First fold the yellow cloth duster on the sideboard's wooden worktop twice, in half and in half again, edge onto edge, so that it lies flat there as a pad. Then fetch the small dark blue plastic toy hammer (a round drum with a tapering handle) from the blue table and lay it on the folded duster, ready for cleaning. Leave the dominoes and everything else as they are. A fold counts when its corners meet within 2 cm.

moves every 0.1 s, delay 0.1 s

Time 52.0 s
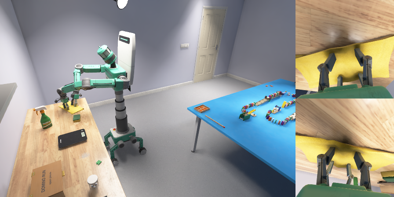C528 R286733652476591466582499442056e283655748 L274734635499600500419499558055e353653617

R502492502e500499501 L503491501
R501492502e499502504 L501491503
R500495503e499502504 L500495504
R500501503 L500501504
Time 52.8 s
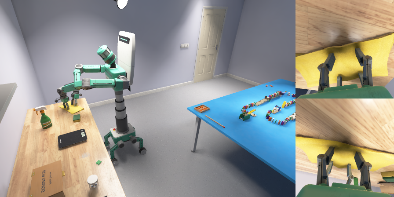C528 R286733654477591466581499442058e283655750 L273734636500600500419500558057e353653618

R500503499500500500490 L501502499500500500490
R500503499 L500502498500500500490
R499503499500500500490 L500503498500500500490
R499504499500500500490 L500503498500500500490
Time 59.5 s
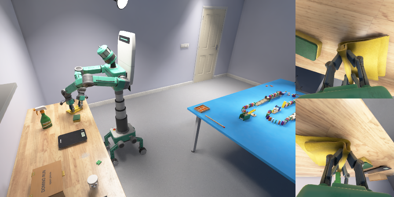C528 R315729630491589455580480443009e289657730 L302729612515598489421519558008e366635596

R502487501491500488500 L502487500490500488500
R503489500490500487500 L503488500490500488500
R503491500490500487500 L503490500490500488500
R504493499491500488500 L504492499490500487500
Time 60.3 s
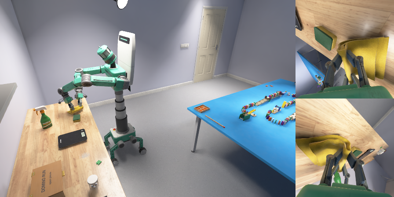C528 R317723628517574436567443452008e284667743 L304723611545583467433556548008e356642614

R509509495492500490500e502526506 L508509495492500491500
R506505498 L506505497495501494500
hold
L503498499499500499500
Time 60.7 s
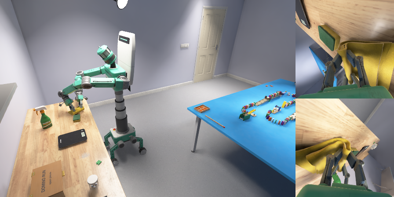C528 R319727627526565429559431458008e285676746 L306727609555573459441568542008e353650619

hold
R502499500
hold
R503499500
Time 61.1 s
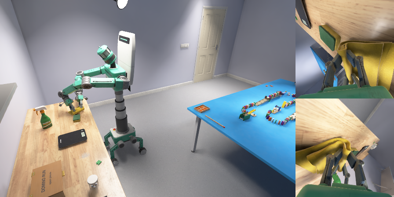C528 R319727627526565429559431458008e285676746 L307727609555572459441569542008e353650619

L502499499
hold
R502499500
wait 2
R499489503499502499500 L497489503500502500500
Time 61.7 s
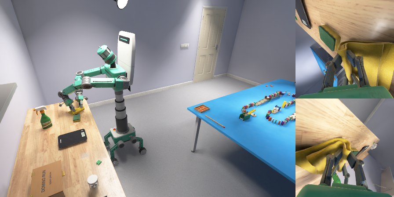C528 R319727626526565429559431458008e285676746 L307727609555572459441569542008e353650619

R495479506499504499500 L492478508500505500500
R491469509500506500500e495485513 L488468512499507500500
R491465510500507500500e496486511 L486465513499508500500
R490463510500508499500 L485464514499508499500
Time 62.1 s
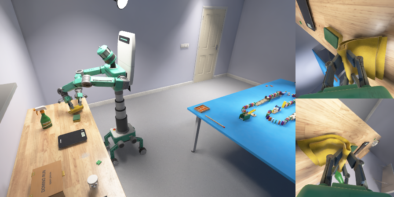C528 R316718629522565427556431455008e283672749 L303718612552573455444569546008e353647622

R489464510500509499500 L485464514500509499500
R489465510500509499500 L486464513500509500500
R491467509500508500500 L487466512500508500500
R492472507500506500500 L489472510499507500500
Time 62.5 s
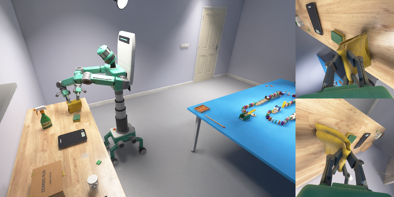C528 R311704633513565425550430449008e282665754 L296704618547573449449569552008e352643630

R495479505500505500500e499493506 L493479507499505499500
R498488502 L497488503500503499500
hold
L503499499500501500500
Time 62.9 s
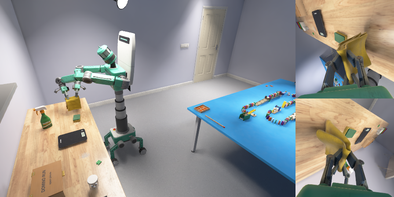C528 R308697635509564424547430446008e281660757 L292697621544572447453569555008e352642636

hold
L503499499
hold
hold
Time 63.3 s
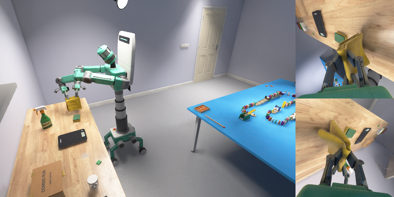C528 R309697635509564424548430446008e281660757 L292697621544572446453569555008e352642636

hold
Le499509499
Le499511496
Le498514493
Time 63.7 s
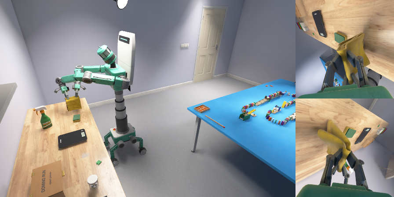C528 R309697635509564424547430446008e281660757 L292697621544572446453569555008e352642636

hold
Le499514495
hold
hold
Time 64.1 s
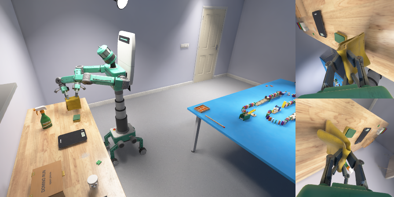C528 R309697635509564424547430446008e281660757 L292697621544572446453569555008e351645632

hold
hold
L503499499 B500499500
B500490500
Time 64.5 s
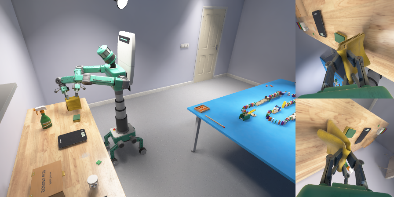C528 R309697635509564424547430446008e281660757 L292697621544572446453569555008e351646631

B500474500
B500458500
B500447500
B500445500
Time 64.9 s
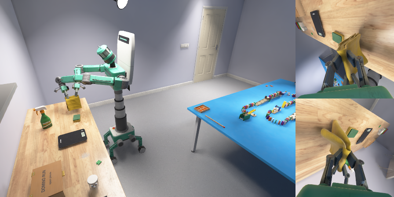C528 R304697642508565425548431446008e277660765 L288697628544573447452568555008e347646640

B500449500
B500463499
B500480499
hold
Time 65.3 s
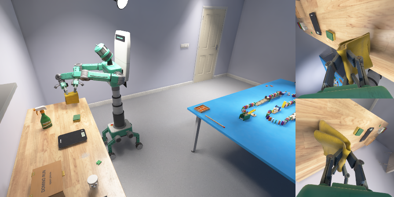C528 R292697664509563423547429447008e267660784 L276697651544571445454570554008e337646658

hold
hold
hold
hold
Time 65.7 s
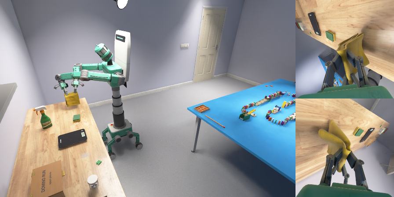C528 R295697659508565424548431446008e267660781 L278697645544573447453569555008e337644655

hold
hold
hold
hold
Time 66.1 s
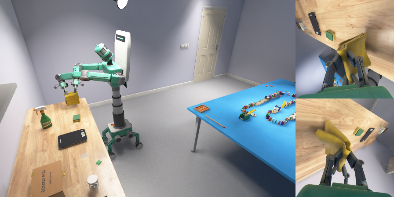C528 R294697662509564424547430446008e267660784 L277697648544572446453569555008e336646659

hold
R503499498500500500500 L504498498 B500500500
L503498499500500500500
hold
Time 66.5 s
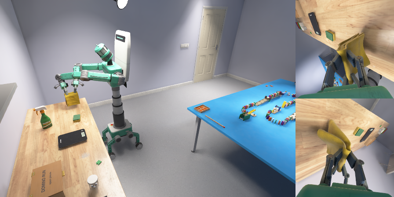C528 R294697661509564424548430447008e267660784 L277697648544572446453569555008e337645658

hold
L503499500
hold
hold
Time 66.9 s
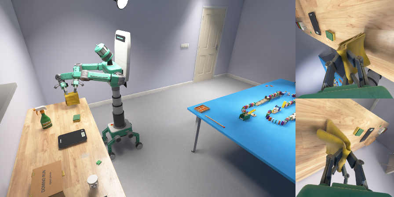C528 R294697662509564424548430447008e267660784 L277697648544572446453569554008e336646659

hold
hold
hold
hold
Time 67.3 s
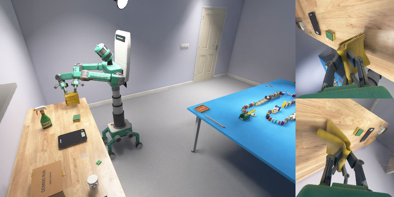C528 R294697662509564424548430447008e267660784 L277697648544572446453569554008e336646659

hold
hold
hold
hold
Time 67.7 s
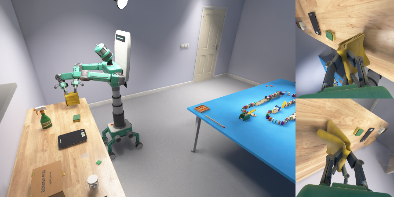C528 R294697662509564424548430447008e267660784 L277697648544572446453569554008e336646659

hold
hold
hold
hold
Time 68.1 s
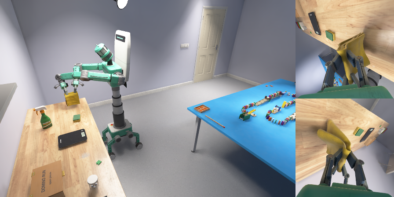C528 R294697662509564424548430447008e267660784 L277697648544572446453569554008e336646659

R507507493 L509507493
R514516486 L515517485
R519522478 L520523477
R521523474 L522523474
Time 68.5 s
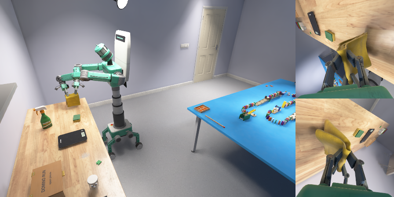C528 R297702658509564424548430447008e267662781 L280702645544572446453570554008e337644654

R523521473e508519469 L524521473e509492473
R524520473e510520469 L525519472e509489478
R524518473e512518469 L524518473e508490483
R524519473e513517469 L524518473
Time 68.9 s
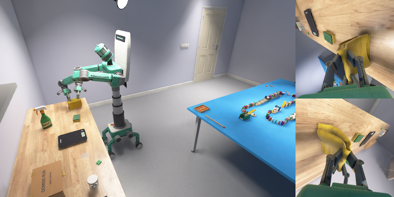C528 R306711647509564424548430447008e270668769 L290711633544572446453569554008e341640642

R523520474e515517468 L523519473
R523521474e516518470 L523520473
R523522474e518519470 L522522474
R521521475e518518473 L521521475
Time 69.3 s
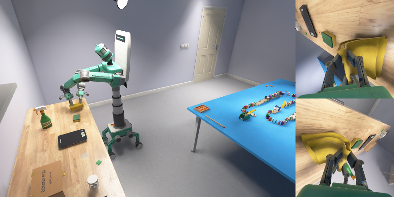C528 R315720636509564424548430446008e276675756 L299720622544572446453569554008e345637633

R517517480 L517517480
R513513487 L513512486
R507506494 L507505494
L503500499
